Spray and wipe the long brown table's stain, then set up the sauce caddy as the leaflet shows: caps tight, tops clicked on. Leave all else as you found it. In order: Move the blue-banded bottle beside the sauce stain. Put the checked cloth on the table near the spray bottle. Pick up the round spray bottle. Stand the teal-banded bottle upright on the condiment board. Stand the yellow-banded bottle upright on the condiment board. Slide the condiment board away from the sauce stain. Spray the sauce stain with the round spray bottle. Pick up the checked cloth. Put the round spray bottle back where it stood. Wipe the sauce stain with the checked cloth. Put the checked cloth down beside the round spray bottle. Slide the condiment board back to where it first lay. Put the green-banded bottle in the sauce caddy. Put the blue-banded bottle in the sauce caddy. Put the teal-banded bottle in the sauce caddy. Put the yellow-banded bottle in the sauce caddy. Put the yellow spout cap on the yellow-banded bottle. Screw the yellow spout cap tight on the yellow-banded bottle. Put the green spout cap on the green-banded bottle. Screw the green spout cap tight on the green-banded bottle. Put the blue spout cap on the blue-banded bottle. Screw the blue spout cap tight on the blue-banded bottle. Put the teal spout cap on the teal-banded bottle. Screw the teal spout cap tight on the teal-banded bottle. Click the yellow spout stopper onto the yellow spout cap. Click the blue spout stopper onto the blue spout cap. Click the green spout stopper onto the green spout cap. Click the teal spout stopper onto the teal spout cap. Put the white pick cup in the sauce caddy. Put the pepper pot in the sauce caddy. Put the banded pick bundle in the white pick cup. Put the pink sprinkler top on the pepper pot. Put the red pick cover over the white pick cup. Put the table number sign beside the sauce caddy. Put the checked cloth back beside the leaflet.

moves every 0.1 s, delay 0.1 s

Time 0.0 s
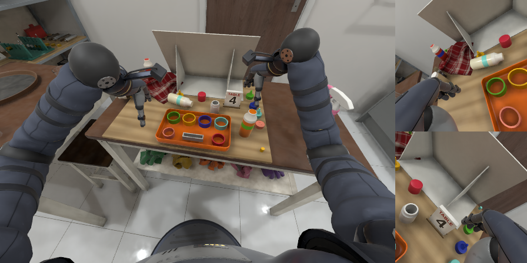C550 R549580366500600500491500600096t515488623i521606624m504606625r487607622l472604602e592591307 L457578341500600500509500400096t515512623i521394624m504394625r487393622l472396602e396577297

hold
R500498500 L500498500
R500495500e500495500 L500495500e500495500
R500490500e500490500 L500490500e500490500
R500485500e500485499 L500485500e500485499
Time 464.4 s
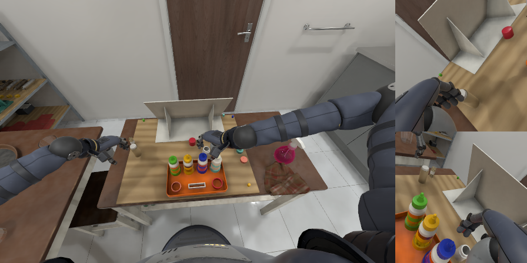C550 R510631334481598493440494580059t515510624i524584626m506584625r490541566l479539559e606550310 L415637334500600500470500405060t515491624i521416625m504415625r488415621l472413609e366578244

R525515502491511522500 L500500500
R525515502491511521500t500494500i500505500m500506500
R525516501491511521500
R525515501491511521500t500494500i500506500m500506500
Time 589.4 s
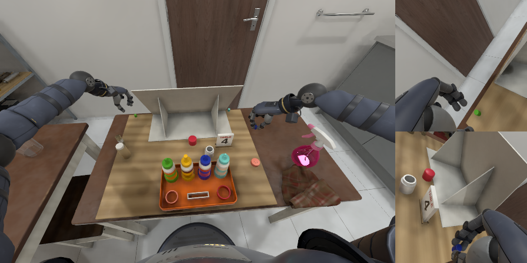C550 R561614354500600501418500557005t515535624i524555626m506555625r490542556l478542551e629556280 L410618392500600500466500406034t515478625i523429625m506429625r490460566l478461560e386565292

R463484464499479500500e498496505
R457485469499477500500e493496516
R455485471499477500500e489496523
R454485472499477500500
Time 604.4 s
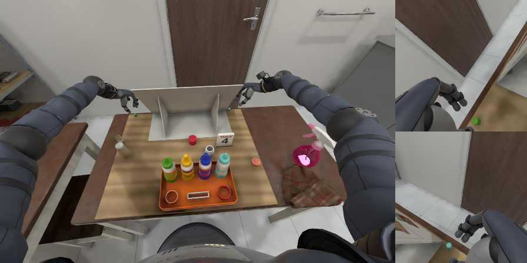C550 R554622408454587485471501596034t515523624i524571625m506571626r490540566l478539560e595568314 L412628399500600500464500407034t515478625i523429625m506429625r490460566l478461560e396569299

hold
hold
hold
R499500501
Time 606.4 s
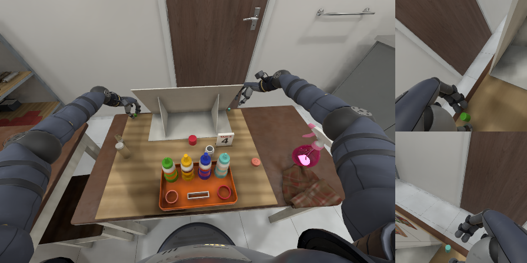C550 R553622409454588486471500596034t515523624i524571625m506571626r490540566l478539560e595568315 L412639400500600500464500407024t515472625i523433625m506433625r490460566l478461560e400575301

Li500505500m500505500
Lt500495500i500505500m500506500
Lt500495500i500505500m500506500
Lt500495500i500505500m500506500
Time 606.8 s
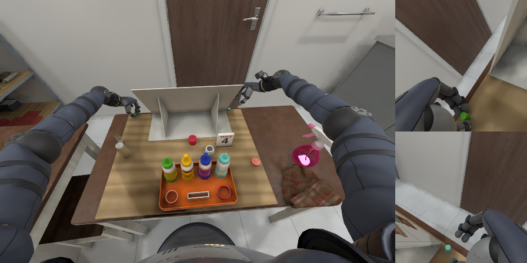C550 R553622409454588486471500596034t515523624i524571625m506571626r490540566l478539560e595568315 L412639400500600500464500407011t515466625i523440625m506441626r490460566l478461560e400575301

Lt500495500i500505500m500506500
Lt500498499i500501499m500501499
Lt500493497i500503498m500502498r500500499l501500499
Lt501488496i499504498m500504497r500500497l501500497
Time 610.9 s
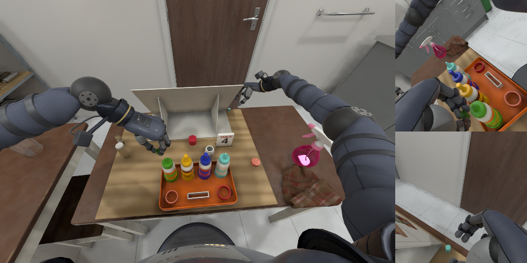C550 R553622408454588486471500596034t515523624i524571625m506571626r490540566l478539560e594568315 L469596313499600501400499507004t516463624i524442625m506445625r490458556l478458551e376559282

hold
hold
Lt502491497i498508497r500499500
L500500500
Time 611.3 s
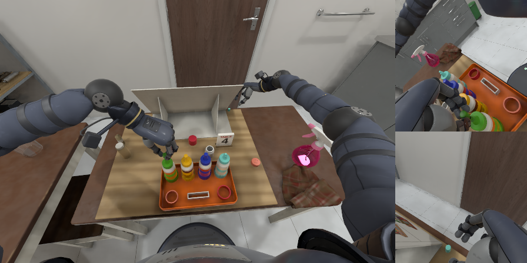C550 R553622408454588486471500596034t515523624i524571625m506571626r490540566l478539560e595568315 L473597311500600500401500515004t516463624i524442625m506445625r490458556l478458551e379560285

L499503501497499497500
L498505502493500494500
L498506502492500494500
L499506501495500496500
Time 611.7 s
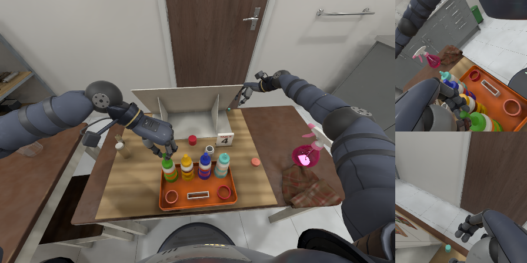C550 R553622409454588486471500596034t515523624i524571625m506571626r490540566l478539560e594568315 L473598312504600495401505515004t517463624i524442625m506446625r490457556l478458551e378562284

L500506500498500499500t500491497m500502499
L500505499
L500505499
L500505500
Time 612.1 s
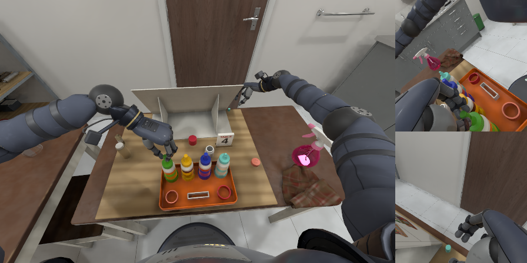C550 R553622408454588486471500596034t515523624i524571625m506571626r490540566l478539560e594568315 L473601312507599490401509515004t517463624i524442625m506445625r490457556l478458551e378564284

hold
hold
hold
L500501500t500488496i498509497m500503499
L500502500t501482493i498512495m499506497l500500501
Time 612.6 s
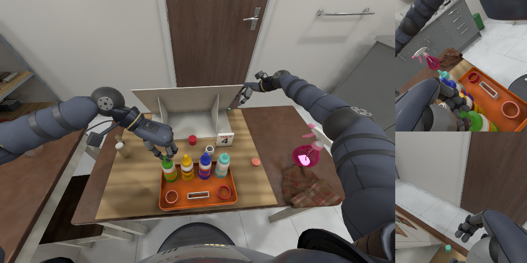C550 R553622408454588486471500596034t515523624i524571625m506571626r490540566l478539560e595568315 L473602312507599490401509515004t517463624i524442625m506445625r490457556l478458551e378565284

L500503499t501481493m499507497
L500503499t501481493i497513495
Lm500505498l501500500
L500502500
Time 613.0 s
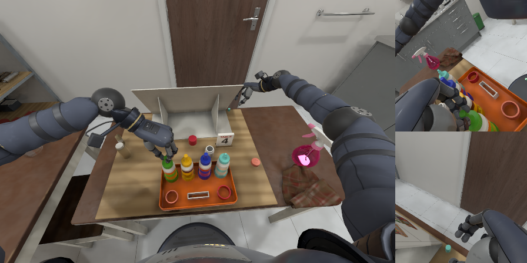C550 R553622409454588486471500596034t515523624i524571625m506571626r490540566l478539560e595568315 L473603312507599490401509515001t516461624i524443625m505447624r490457556l478458551e378565284

hold
hold
L500500500
hold
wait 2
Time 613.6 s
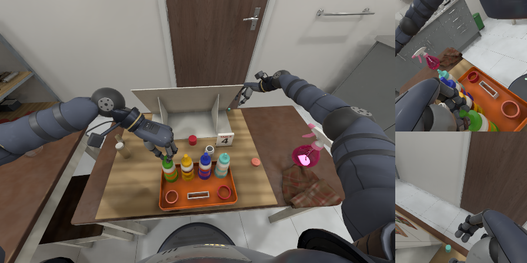C550 R553622408454588486471500596034t515523624i524571625m506571626r490540566l478539560e595568315 L473603312507599490401509515001t516461624i524442625m505447624r490457556l478458551e378565284

R494509503500501500500i500499500 L500501500t501485494i498512495m500504498
R487518506t500501500i500501500m500499500 L500502500t500494498i499505498m500502499
R483522508t500505499i500498500m500497499r500500499l501500499 Lt500501500i500499500m500499500
R485520508t501500500i500501500m500499500r500500501l501500500 L499499500
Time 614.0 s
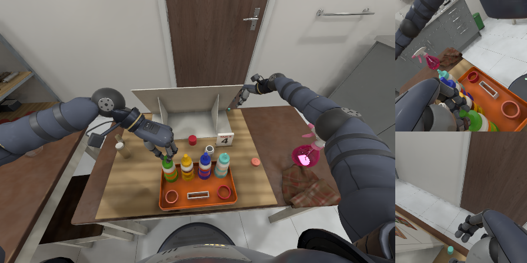C550 R550626410454588486472500596033t515523624i524571625m506571625r490540566l478539560e591570316 L473603312507599490401509515003t516462624i524442625m505447624r490457556l478458551e378565284

R491513505t500499500i500499500r500500501 L498484500500498500500t500501500i500498500m500498500
L493470502500495500500i499500500m500499500
L479475507500485501500t500503500i499497500m500496500
R500499499 L465491512500475503500t500505500i500497500m500493500r500502502l500501501
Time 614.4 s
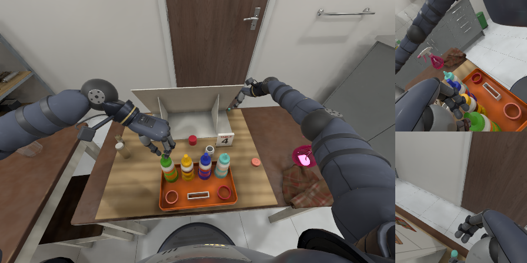C550 R547631412454588486472500596032t515523624i524570625m506570625r490540566l479539560e584573318 L471595312508599491401509509006t516464624i524439626m505445624r490457556l478458551e377563283

L456504516501470503500t500513501i500489500m500485501r500501504l501502505
L455510517501469503500t499505501i500497500m501494501r500501503l500501503
L456513517501469503500t499510500i500492500m501490501r500501506l500502505
L457513517501469503500t500503500i500498500m501498500r500501505l500501504
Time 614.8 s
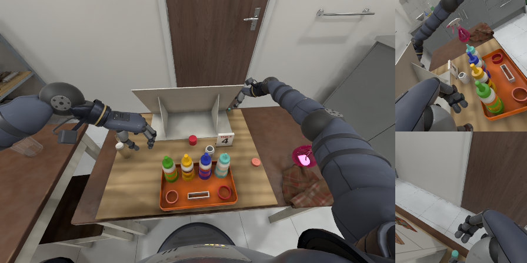C550 R547631412454588486472500596032t515523624i524570625m506570625r490540566l479539560e584573319 L453597320507600495406504465025t515473625i523432626m506433625r490458560l478459555e368559267

L456513517501469503500t500511500i500490500m500490500r500501505
L456513517501469503500t500502500i500499500m500498500
L456513517500469504500t500509500i500492500m500491500l501500501
L456513517500469504500t500502500i500499500m500498500
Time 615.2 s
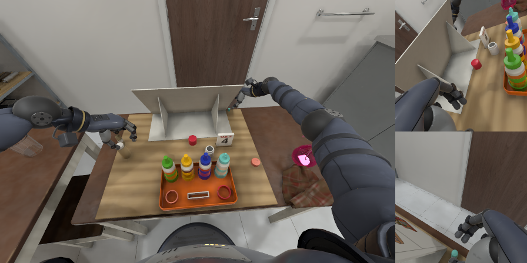C550 R547631412454588486472500596032t515523624i524570625m506570625r490540566l479539560e584573319 L433603327504600498432502427040t515480625i524425626m506426626r490460566l478461559e363557252

L456512517501469503500t500510500i500491500m500491500
L460511516501472503500
L475507510501482503500
L491503504
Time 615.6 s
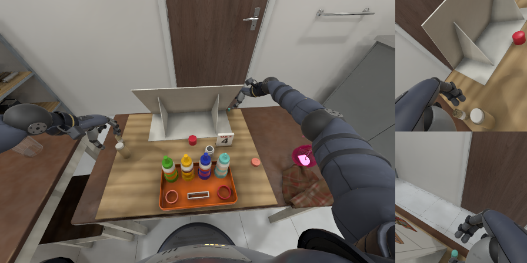C550 R547631412454588486472500596032t515523624i524570625m506570625r490540566l479539560e584573319 L416608334501600499468500405058t515490625i524417626m506417626r490460566l479461559e361556246

hold
hold
hold
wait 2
R501500499
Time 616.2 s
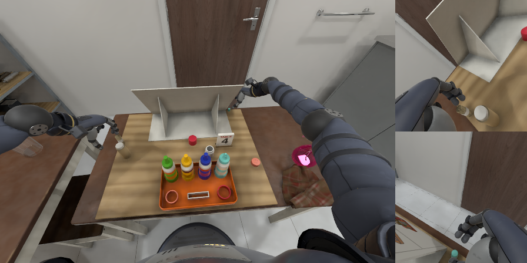C550 R547631412454588486472500596032t515523624i524570625m506570625r490540566l479539560e584573319 L415608334500600500470500405059t515491625i524416626m506416626r490460566l479461559e361557245

hold
hold
hold
R498507500
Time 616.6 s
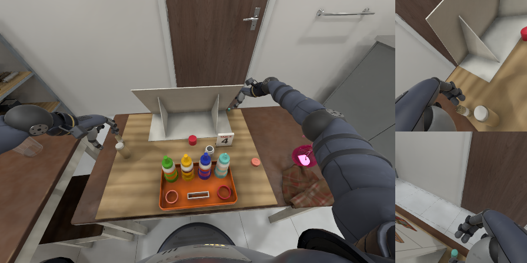C550 R547631412454588486472500596032t515523624i524570625m506570625r490540566l479539560e585573318 L415608334500600500470500405059t515491625i524416626m506416626r490460566l479461559e361557245

R497515500
R497518499
R499515500
R500509500
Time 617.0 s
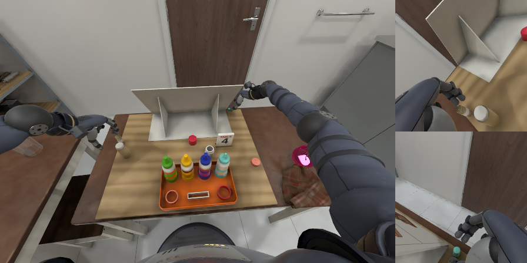C550 R546636411454588486472500596032t515523624i524570625m506570625r490540566l479539560e582576319 L415608334500600500470500405059t515491625i524416626m506416626r490460566l479461559e361557245

hold
R500500500
Rt500503500i500496500m500495500
Rt500504500
Ri500496500m500495500
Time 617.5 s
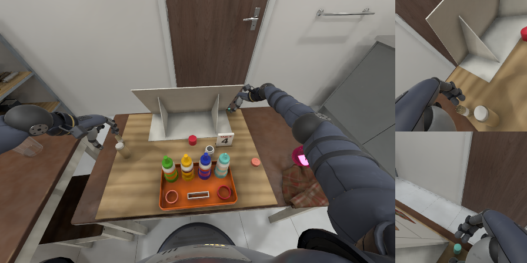C550 R546638412454588486472500596031t515524624i524569625m506569626r490540566l479539560e580577319 L415608334500600500470500405059t515491625i524416626m506416626r490460566l479461559e361557246

Rt500503500i500496500m500495500
Rt500503500i500496500m500495500
Rt500503500i500495500m500494500
Rt500503500i500495500m500494500
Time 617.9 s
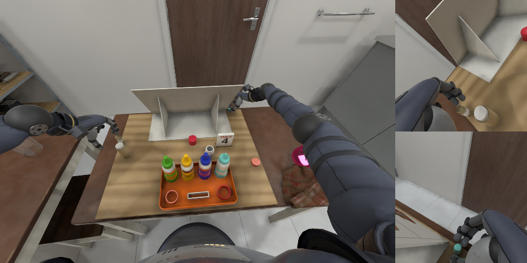C550 R546638412454588486472500596020t515528624i524564625m506562626r490540566l479539560e580577319 L415608334500600500470500405059t515491625i524416626m506416626r490460566l479461559e361557245

Rt500503500i500495500m500494500
Rt500504500i500495500m500500499
Rt500504500i500495500m500500499
Rt500504500i500495500
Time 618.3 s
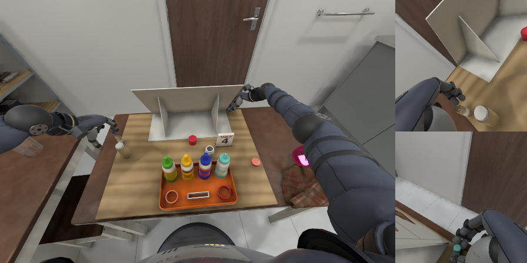C550 R546638412454588487472500596012t515531624i524558625m506559627r490540566l479539560e580577319 L415608334500600500470500405059t515491625i524416626m506416626r490460566l479461559e361557245

Rt500504500i500495500
Rt500502499i499498499m500497499
Rt500506498i499497498m500495498r500500498l500500498
Rt501509497i498496498m499494497r500500497l500500497
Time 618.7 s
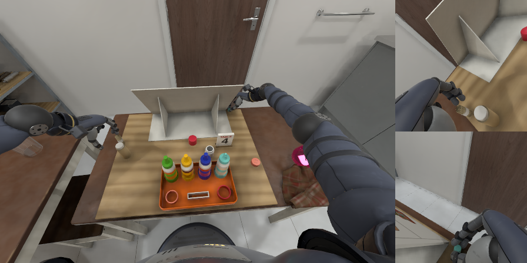C550 R546638412454588486472500596008t515534625i524555626m506560626r490540566l479539560e580577319 L415608334500600500470500405059t515491625i524416626m506416626r490460566l479461559e361557246

Rl501500497
Ri499495498m499494497r500500497l501500497
Rr500500497
Rt501508498i499494498r500500497l500500498
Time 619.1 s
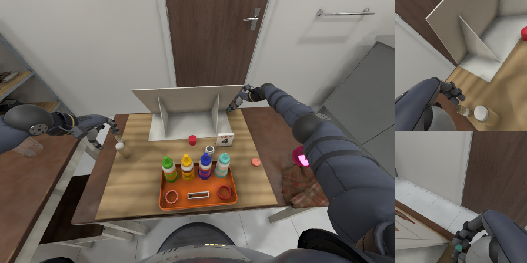C550 R546638412454588486472500596005t515536624i523555625m506558625r490540563l479539556e580577319 L415608334500600500470500405059t515491625i524416626m506416626r490460566l479461559e361557245

Rr500500497l500500498
Rl500500498
R501498500r500501497l500501498
R509487501
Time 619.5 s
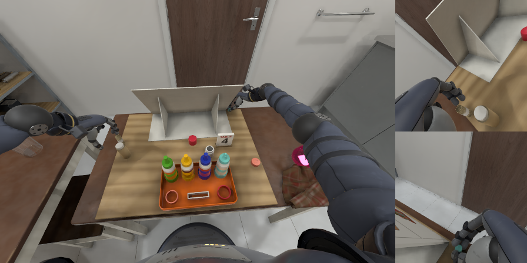C550 R546638412454588486472500596005t515536624i524554625m506557625r491540559l479539554e580577319 L415608334500600500470500405059t515491625i524416626m506416626r490460566l479461559e361557245

R516476500
R515471491501499500500m500496499r499501499l500501499
R508472479500498500500e547484482
R505476466500497500500e552483476
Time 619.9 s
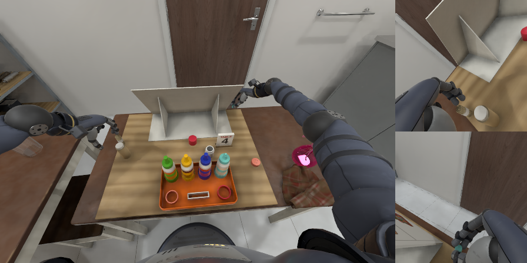C550 R551630410454588486471500596005t515536624i524554625m506557625r490541557l479540552e588573317 L415608334500600500470500405059t515491625i524416626m506416626r490460566l479461559e361557245

R504482455500496501500r500501499l500501499e552485469
R503485449500495501500
R503485448499495501500
R503485448499496500500
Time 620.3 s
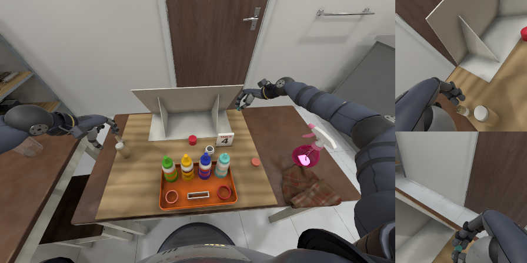C550 R553622393455588485467499594005t515536624i524554625m506557625r490542556l478542551e610566304 L415608334500600500470500405059t515491625i524416626m506416626r490460566l479461559e361557245

R503486449499496500500
R503485449499495501500
R503485449499494501500e524487465
R498485450500492500500
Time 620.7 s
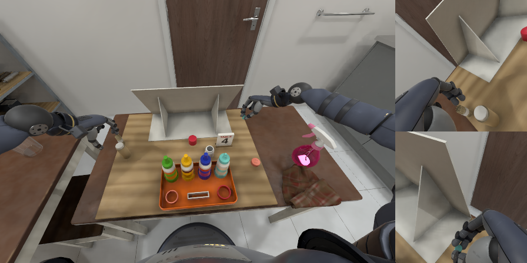C550 R554615371456588482461500592005t515536624i524553625m506557625r490542556l478542551e624562289 L415608334500600500470500405059t515491625i524416626m506416626r490460566l479461559e361557245

R492484452500490500500
R484483454499487500500
R477482458499484500500
R472482463499482500500
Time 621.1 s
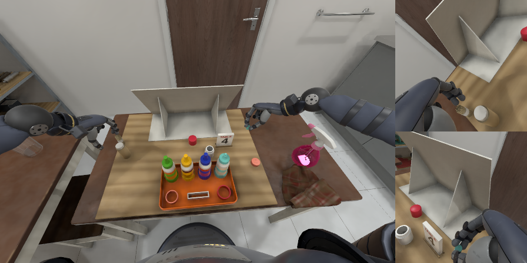C550 R551609350459588476449500586005t515536624i524553625m506557625r490542556l478542551e631557277 L415608334500600500470500405059t515491625i524416626m506416626r490460566l479461559e361557246

R469483466500481500500
R468484468500481500500t501510497m500495498r500501500
R468484469499481501500
R468483469499481501500e491496519
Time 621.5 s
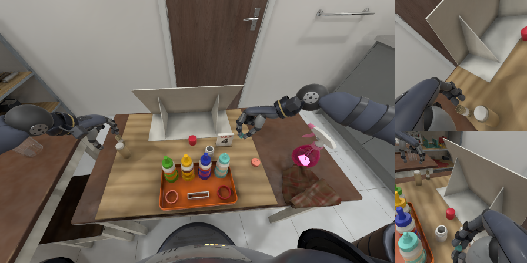C550 R539602334467588466428500570005t515536624i524553625m506557625r490542556l478542551e630557279 L415608334500600500470500405059t515491625i524416626m506416626r490460566l479461559e361557245

R469484468500481500500t501508498 Le499496500
R473491472500484500500t501506498i499496499m500496499
R478501478500487500500
R487505487499492500500l500500501
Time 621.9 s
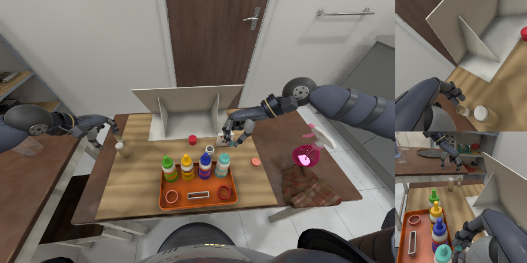C550 R527595321477588459413500549005t515536624i524554625m506557625r490543556l478542551e626555287 L415608334500600500470500405059t515491625i524416626m506416626r490460566l479461559e361555246

R495502495
hold
hold
R499503498502500496500
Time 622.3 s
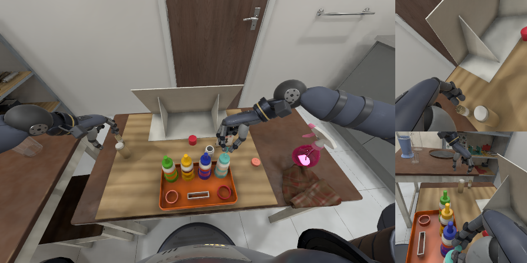C550 R523597317480588457409500542005t515535624i524553626m506557626r490543556l478542552e624556289 L415608334500600500470500405059t515491625i524416626m506416626r490460566l479461559e361555246

R497505496502500492500
R497503496502500493500
hold
hold
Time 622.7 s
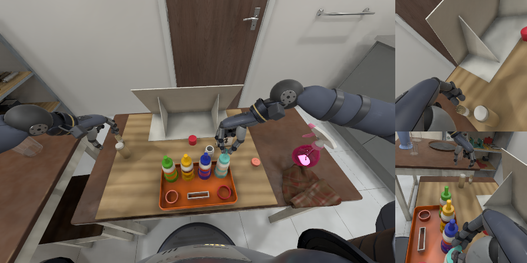C550 R523598316487590459410506542005t515535624i524553626m506557626r490543556l478542552e623555292 L415608334500600500470500405059t515491625i524416626m506416626r490460566l479461559e361555245

R501500500
hold
hold
R500502500
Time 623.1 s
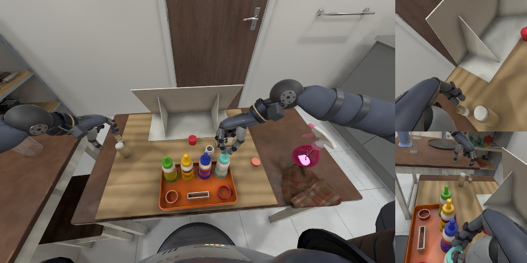C550 R523598316488590459410507542005t515535624i524553626m506557626r490543556l478542552e623555292 L415608334500600500470500405059t515491625i524416626m506416626r490460566l479461559e361555246

R500504500
R501505499
R500506499
R500506500
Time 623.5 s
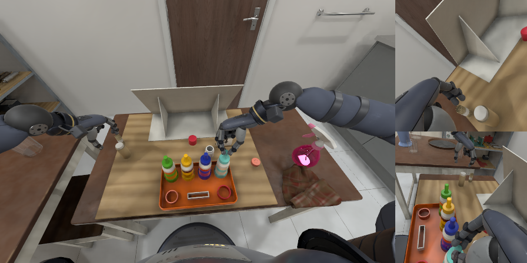C550 R523600316488590459410507542005t515535624i524553626m506557626r490543556l478542552e623556292 L415608334500600500470500405059t515491625i524416626m506416626r490460566l479461559e361555246

hold
R500501500
hold
hold
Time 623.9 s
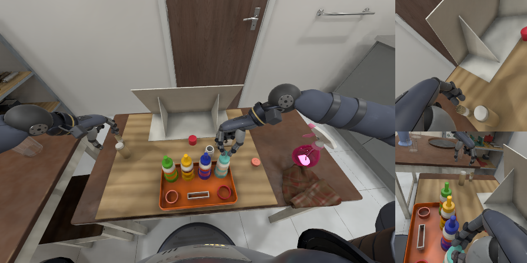C550 R523601316488590459410507542005t515535624i524553626m506557626r490543556l478542552e623556292 L415608334500600500470500405059t515491625i524416626m506416626r490460566l479461559e361555246

R500501500t501509498i499495498m500496498r500500501
R500502500t502513496i498493497m500493497
R500503500t502514495r499500500
R500504500t502516495i498492497m500492497l501500499
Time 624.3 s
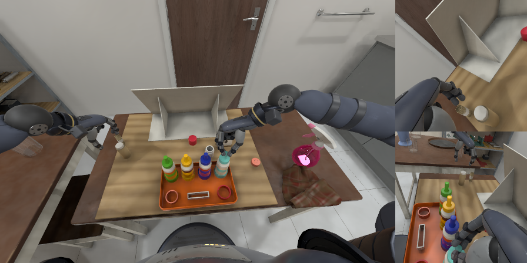C550 R523601316487590459410507542004t515536624i523553625m506557625r490543557l478542552e623557292 L415608334500600500470500405059t515491625i524416626m506416626r490460566l479461559e361555246

Rt502518494i498491497m500491496r500500499
Rt502520492i498490496m499490495 L500500500
Rt502521492
hold
Rm500489495
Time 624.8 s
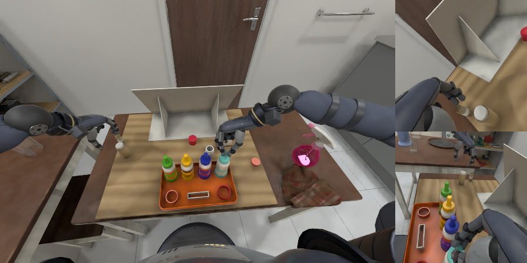C550 R523602316487590459410506542003t515536624i523552625m506557625r490543556l478542551e623557292 L415608334500600500470500405059t515491625i524416626m506416626r490460566l479461559e361555246

R500501500
R500500500t501516494i498493497m500492496
Rt500505498i499498499m499497499
R500500500t500499500i500501500m499501500
Rt500498500i500502500m499502500
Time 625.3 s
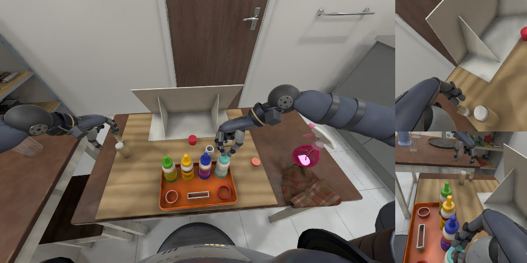C550 R523601316487590459410507542004t515536624i523552625m507557625r490543556l478542551e623557292 L415608334500600500470500405059t515491625i524416626m506416626r490460566l479461559e361555246

Rt500497500i500503500m500504500
R500500500t500496500i500504500m500505500
Rt500489500i500515500m500512500r500499502l500499504
Rt500488500i500515500m500512500r500498506l500499503
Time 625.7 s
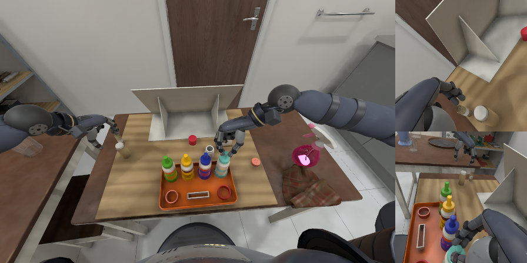C550 R523601316488590459410507542011t515532624i524556625m506561625r490543556l478542551e623557292 L415608334500600500470500405059t515491625i524416626m506416626r490460566l479461559e361555245

Rt500491500i500513500r500499505l501498506
Rt500496500l500499503
Ri500503500r500500502l500500503
Rr500500502l500500502
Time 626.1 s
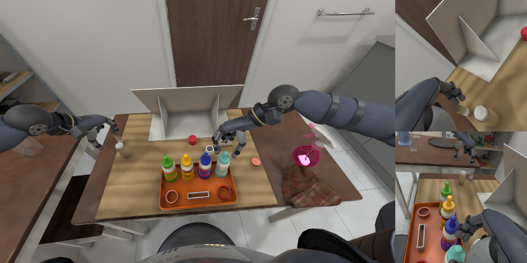C550 R523601316488590459410507542036t515521624i524572625m506573626r490541562l479540556e623557292 L415608334500600500470500405059t515491625i524416626m506416626r490460566l479461559e361555245

Rr500500502
Rr500500502l500500501
R500498500l500500501
R501491503r500499502
R502482506
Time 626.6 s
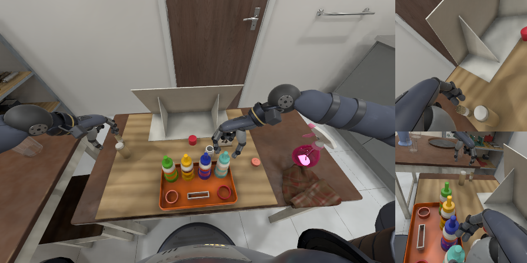C550 R523601316488590459410507542038t515520624i524573625m506573626r490541565l478540559e623557292 L415608334500600500470500405059t515491625i524416626m506416626r490460566l479461559e361555245

R502478507
R502477507t500499500i500502500m500502500
R503477509503501499500
R504479511507502497500t500496500i500504500m500504500
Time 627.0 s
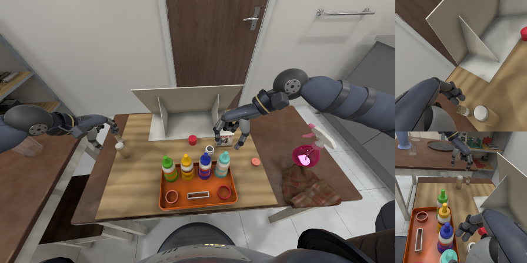C550 R524591319487591460410507543039t515520624i524574625m506574626r490540566l478540559e622554292 L415608334500600500470500405059t515491625i524416626m506416626r490460566l479461559e361555245

R506491516511504496500
R508505520514505495500t500496500i500503500m500503500
R509513522515505494500t500495500i500504500m500504500
R508515522516505494500e502498498
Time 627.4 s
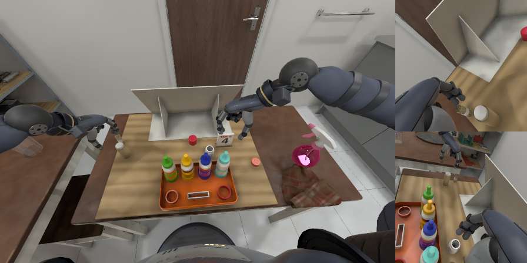C550 R527590327492597476413504549047t515516624i524578625m506578626r490540566l478540559e623552292 L415608334500600500470500405059t515491625i524416626m506416626r490460566l479461559e361555246

R508516522516505494500t500495500i500505500m500505500e502498498
R507514521515505494500
R504509513510503496500
hold
